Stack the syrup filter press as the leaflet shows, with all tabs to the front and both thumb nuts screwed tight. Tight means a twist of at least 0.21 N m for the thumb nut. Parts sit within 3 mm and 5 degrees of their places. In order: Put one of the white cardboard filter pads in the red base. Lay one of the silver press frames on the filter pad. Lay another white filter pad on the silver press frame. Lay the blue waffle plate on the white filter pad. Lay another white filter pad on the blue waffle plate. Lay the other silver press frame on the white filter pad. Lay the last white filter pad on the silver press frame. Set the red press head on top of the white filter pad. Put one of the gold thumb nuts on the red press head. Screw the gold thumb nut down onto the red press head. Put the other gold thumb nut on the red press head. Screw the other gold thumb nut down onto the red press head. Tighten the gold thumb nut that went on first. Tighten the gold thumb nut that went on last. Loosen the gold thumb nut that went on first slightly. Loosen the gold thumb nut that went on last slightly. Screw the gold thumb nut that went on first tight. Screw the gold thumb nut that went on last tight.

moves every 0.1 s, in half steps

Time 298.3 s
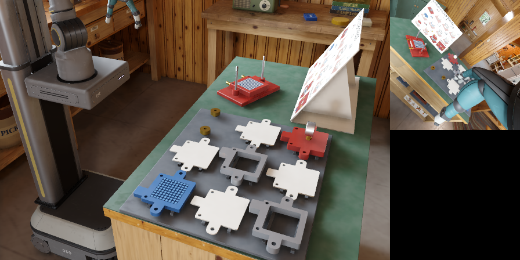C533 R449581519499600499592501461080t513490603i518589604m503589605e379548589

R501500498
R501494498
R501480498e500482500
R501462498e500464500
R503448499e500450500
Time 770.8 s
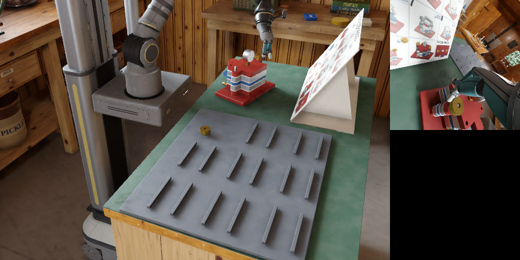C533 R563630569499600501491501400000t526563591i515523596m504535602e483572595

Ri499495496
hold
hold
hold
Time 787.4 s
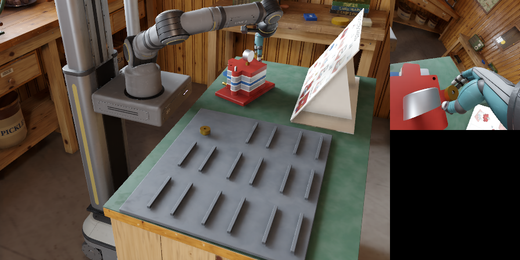C533 R556629574501600499509501600041t512512604i518566605m503566605e483588522

hold
hold
hold
hold
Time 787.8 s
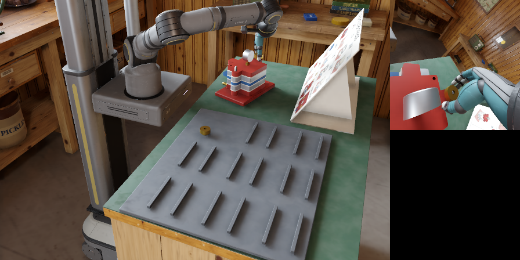C533 R556629574501600499509501600041t512512604i518566605m503566605e483588522

hold
hold
hold
hold
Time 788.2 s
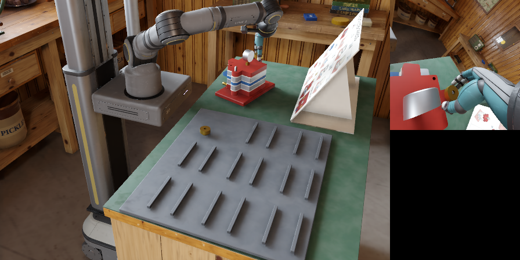C533 R556629574501600499509501600041t512512604i518566605m503566605e483588522

hold
hold
hold
hold
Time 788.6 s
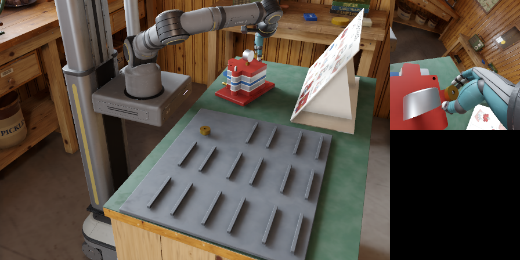C533 R556629574501600499509501600041t512512604i518566605m503566605e483588522

hold
hold
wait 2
Ri500499500
Rt500506500i500494500m500494500
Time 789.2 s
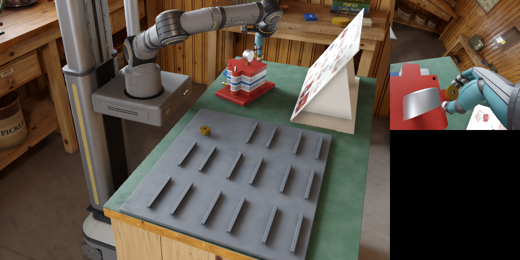C533 R556629574501600499509501600041t512512604i518566605m503566605e483588522

Rt500512500i500488500m500489500
Ri500488500m500488500
Rt501504500i500497500m500499500
Rt501511497i499494498m500499499
Rt503521493i499488495m500497497
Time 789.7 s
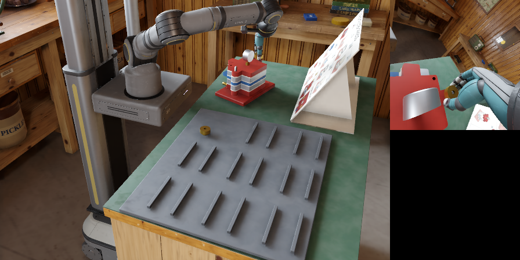C533 R556629574501600499509501600025t512520604i518558605m503558605e483588522

Rt503525491i499484494m500493497
R500498500t503525491i499482494m500492497
R500498500500512500500m501492498
R500496500500530500500
R498496499500544500500m501493498
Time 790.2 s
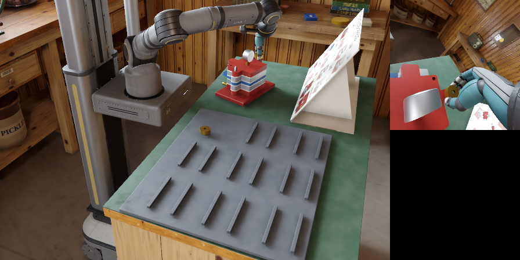C533 R556629574501600499515501599023t512522604i518557605m503557604e482587522

R498498499500552500500
R498498499500554500500
R500498500500556500500
R500498500500556500500
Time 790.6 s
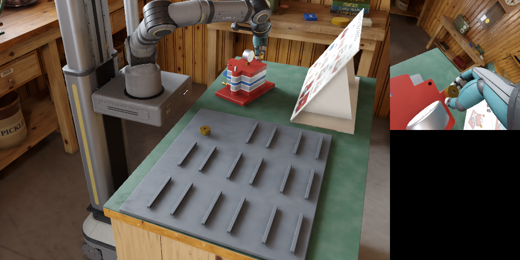C533 R556629574500600498545501589023t511522604i518557605m504557605e474581523

R500498500501556498500
R500498500501554498500
R501498498500554500500
R501498498500554500500t505525491
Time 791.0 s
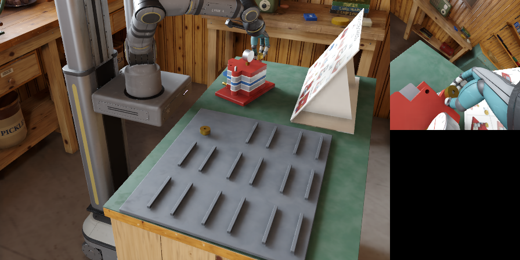C533 R556629574500600498571501570023t511522604i518557605m504557605e466572529

R501498498500554500500
R501498498500554500500
R500496500500556500500
R500496500500556500500
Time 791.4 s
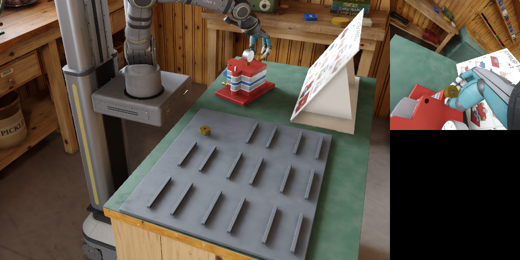C533 R556629574499600499588501548023t511522604i518557605m504557605e461564541

R500496500500556500500
R501498498500542500500
R501498498500526500500
hold
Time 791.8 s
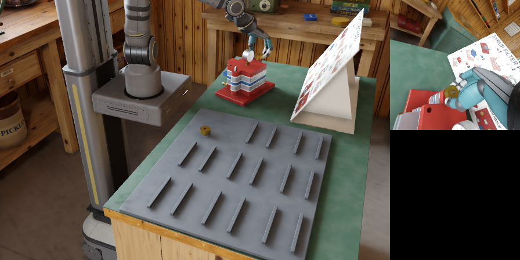C533 R557629574499600499598501519023t511522604i518557605m504557605e458559554

hold
Rt506525491
hold
hold
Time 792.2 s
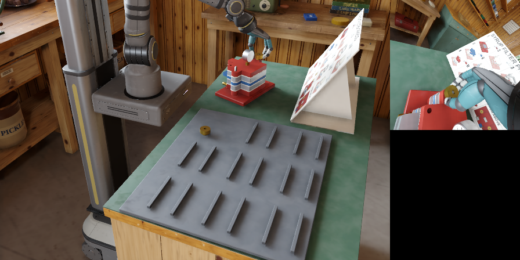C533 R557629574499600499599501517023t512522604i518558605m504557605e457559554

hold
R502496501
hold
hold
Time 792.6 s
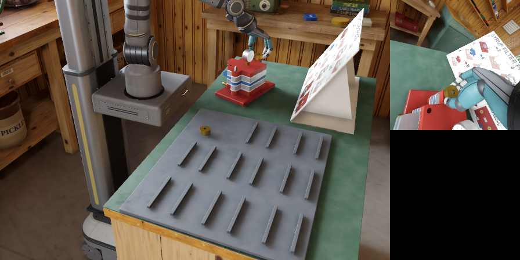C533 R557629574499600499599501517023t512522604i518557605m504557605e458559554

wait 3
Rt503518494i500488496m500495498
Rt501505499i500496499m500499500
Rt500499500i500501500m500501500
Rt500499500i499502500m500502500
Rt500499500i500502500m500502500
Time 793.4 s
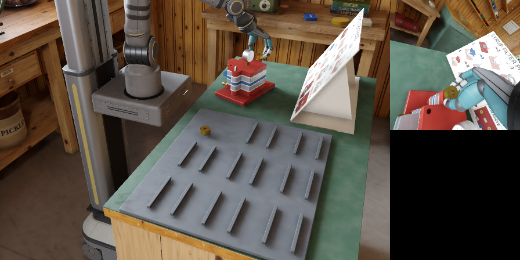C533 R557629574499600499599501517026t512519604i518558605m503557605e458559554

Rt500499500i500503500m500503500
Rt501494500i500506500m500506500
Rt501492500i500506500m500507500
Rt501494500
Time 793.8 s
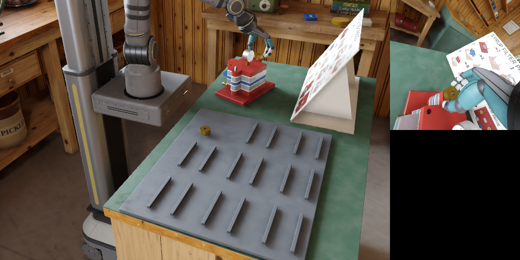C533 R557629574499600499599501517039t513513604i518565605m503564605e458559554

Rt500497500
Rt500501500
Rt500501500
hold
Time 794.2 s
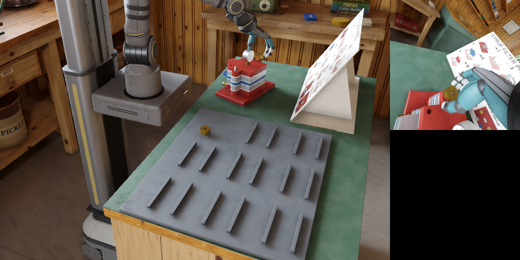C533 R557629574499600499599501517041t513512604i518566605m503566605e458559554

hold
hold
hold
R499500497
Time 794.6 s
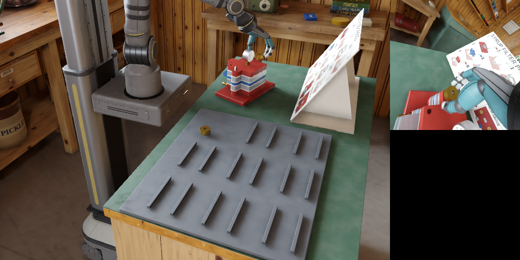C533 R557629574499600499599501517041t513512604i518566605m503566605e458559554

R499502497
hold
hold
hold
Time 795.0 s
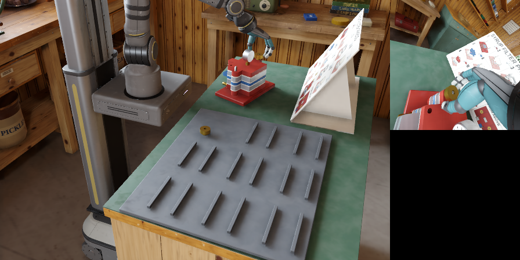C533 R557629574499600499599501517041t513512604i518566605m503566605e458559554

hold
hold
hold
hold
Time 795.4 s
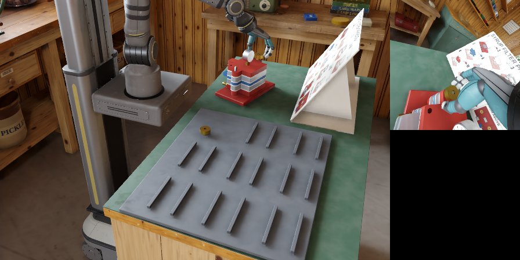C533 R557629574499600499599501517041t513512604i518566605m503566605e458559554

hold
hold
hold
hold
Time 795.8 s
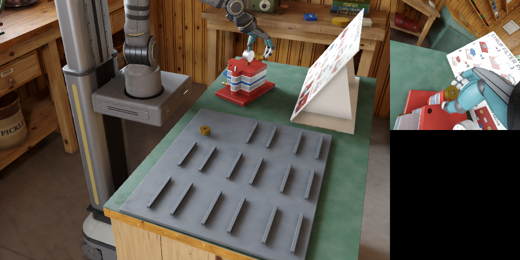C533 R557629574499600499599501517041t513512604i518566605m503566605e458559554

hold
hold
hold
hold
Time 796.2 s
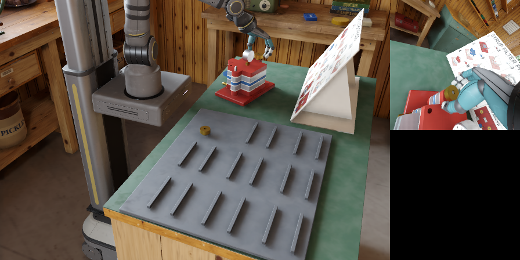C533 R557629574499600499599501517041t513512604i518566605m503566605e458559554

hold
hold
hold
hold
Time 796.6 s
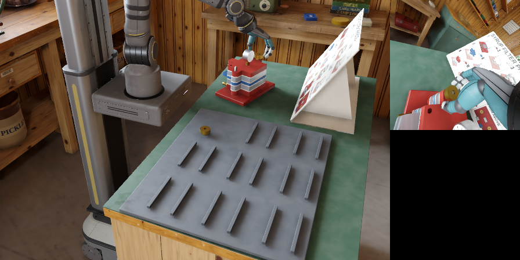C533 R557629574499600499599501517041t513512604i518566605m503566605e458559554

hold
hold
hold
hold
